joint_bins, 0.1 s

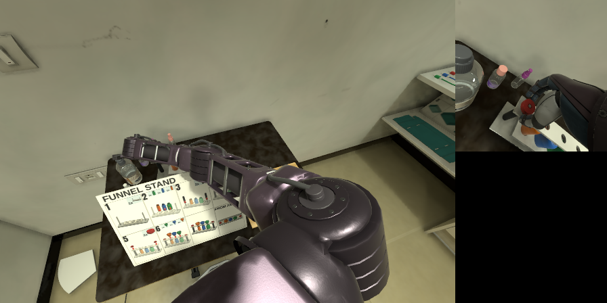R joints 53 9 -57 47 10 -70 77, 643 -122 130, 0 0 -100, 80 -60 0, 34, tips 11 16 104, 20 63 105, 5 63 105, -8 35 49, -18 34 45. Torso joints 778. Base. Head -42 52. Camera 107 -50 742, 45 -41 -79, -68 -74 0

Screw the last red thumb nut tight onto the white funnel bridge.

127 138 126 135 150 150 87 100 128 131 128 128 126 128 128 126 128 128 128 129 129 127 130 128 128 128 128 128 128
